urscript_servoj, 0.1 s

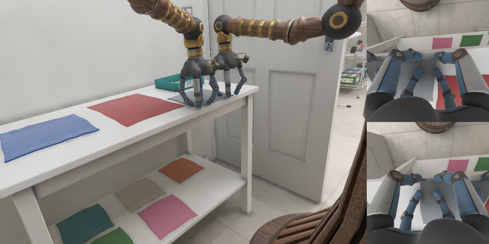R joints -66 6 57 95 -5 -101 -32, 539 -126 821, -5 0 -100, 76 65 -4, 49, tips 0 -35 179, 35 0 179, 0 34 179, -34 0 179. L joints 31 56 -113 90 56 -72 21, 550 46 821, -5 0 -100, -65 76 3, 50, tips 0 35 179, 35 0 179, 0 -35 179, -34 0 179. Torso joints 547. Camera -124 718 1107, 71 -60 -36, -67 -74 -9
servoj([-1.1523, 0.1126, 0.9984, 1.6633, -0.0891, -1.7714, -0.5596]) # right
rq_move(190) # right
set_thumb([0.000, -0.035, 0.179]) # right
set_index([0.035, 0.000, 0.179]) # right
set_middle([0.000, 0.034, 0.179]) # right
set_ring([-0.034, 0.000, 0.179]) # right
servoj([0.5478, 0.9812, -1.9730, 1.5699, 0.9839, -1.2565, 0.3727]) # left
rq_move(190) # left
set_thumb([0.000, 0.035, 0.179]) # left
set_index([0.035, 0.000, 0.179]) # left
set_middle([0.000, -0.035, 0.179]) # left
set_ring([-0.034, 0.000, 0.179]) # left
set_torso([0.547])

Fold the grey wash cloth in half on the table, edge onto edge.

servoj([-1.0645, 0.1045, 0.9038, 1.6545, -0.0705, -1.7720, -0.5502]) # right
rq_move(187) # right
set_thumb([0.000, -0.035, 0.178]) # right
set_index([0.034, 0.000, 0.178]) # right
set_middle([-0.002, 0.037, 0.180]) # right
set_ring([-0.038, 0.001, 0.180]) # right
servoj([0.5448, 0.9787, -1.9711, 1.5600, 0.9908, -1.2541, 0.3648]) # left
rq_move(186) # left
set_index([0.035, 0.000, 0.178]) # left
set_middle([-0.002, -0.038, 0.180]) # left
set_ring([-0.037, -0.002, 0.180]) # left
